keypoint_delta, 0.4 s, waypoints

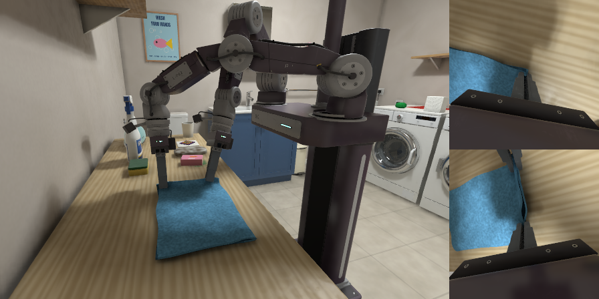R -47 285 629, -22 92 -32, -28 25 93, 4. L -184 292 596, 6 98 -20, -28 21 94, 5. Camera 317, 0 30 96, 100 0 0

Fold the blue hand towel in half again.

R504479485500501505503499496 L504475481501500502499503511
